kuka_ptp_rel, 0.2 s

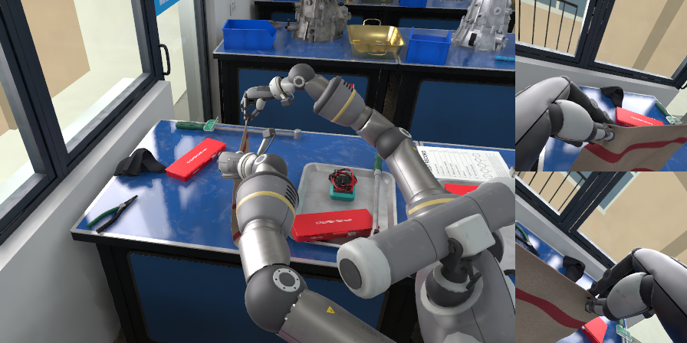R joints 128 81 -57 75 84 -62 -3, 733 -591 271, 34 -3 -94, 94 -8 34, 0, tips 14 30 106, 21 41 105, 5 41 105, -9 36 47, -18 35 42. L joints 148 -12 -91 72 51 -46 135, 717 -358 276, 8 -87 -49, -100 -9 0, 0, tips 11 -33 106, 18 -42 106, 3 -41 106, -10 -38 103, -23 -40 92. Torso joints 80. Camera 502 497 845, 15 -81 -57, -98 -18 0

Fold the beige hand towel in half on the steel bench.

R: PTP_REL {A1 -2.30, A2 -1.35, A3 -0.55, A4 -1.47, A5 0.08, A6 4.82, A7 -0.41}
L: PTP_REL {A1 -2.48, A2 -1.10, A3 -0.21, A4 -3.18, A5 -0.93, A6 0.13, A7 -2.09}
